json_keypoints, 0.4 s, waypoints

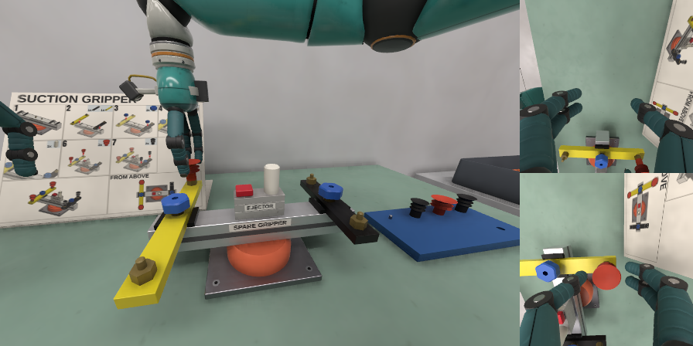R 528 -43 139, 0 0 -100, 97 -26 0, 54, tips 0 -36 146, 12 34 146, -12 35 147. L 484 172 156, 0 0 -100, 97 -25 0, 69, tips 0 44 145, 12 -43 147, -12 -43 147. Base. Head -24 20. Camera 193 -38 228, 86 -38 -34, -41 -91 0
{"right": {"points": [528.1, -43.7, 259.0, 492.6, -33.9, 139.0, 563.7, -52.9, 139.0], "thumb": [0.0, -36.1, 145.8], "index": [11.5, 34.2, 146.2], "middle": [-11.5, 35.0, 146.7]}, "left": {"points": [484.1, 172.4, 276.3, 527.3, 161.1, 156.3, 441.0, 183.9, 156.3], "thumb": [0.0, 43.8, 145.1], "index": [11.5, -42.7, 146.5], "middle": [-11.5, -42.6, 146.5]}, "base": [0.0, 0.0, 0.000], "head": [-0.421, 0.350]}

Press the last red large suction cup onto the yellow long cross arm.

{"right": {"points": [513.6, -76.5, 298.8, 477.8, -66.8, 178.8, 549.5, -85.8, 178.8], "thumb": [0.0, -36.6, 145.8], "index": [11.5, 34.5, 146.1], "middle": [-11.5, 35.4, 146.8]}, "left": {"points": [483.6, 172.4, 276.8, 527.3, 161.1, 156.9, 440.3, 183.9, 156.8], "thumb": [0.0, 44.0, 145.1], "middle": [-11.5, -42.6, 146.4]}, "base": [0.1, 0.1, 0.000]}
